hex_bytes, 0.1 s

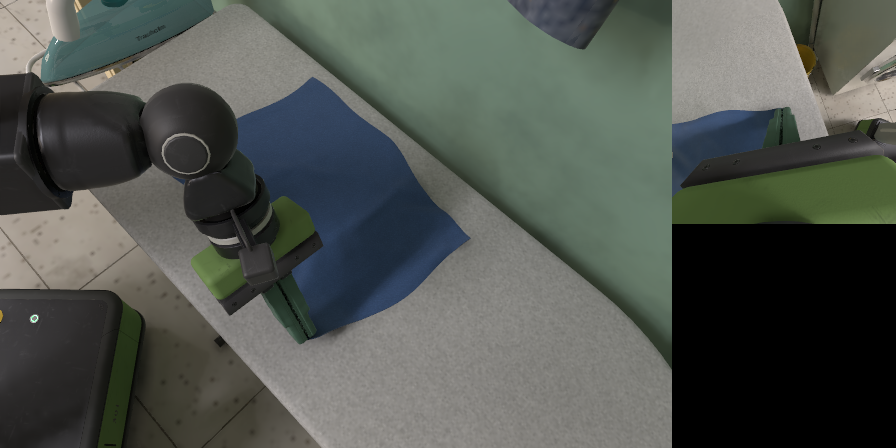R -12 540 129, 33 86 -38, -77 1 -64, 2. Camera 1462, 5 90 43, 100 -5 0

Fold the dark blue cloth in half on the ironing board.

85572679A80B8D1826F94
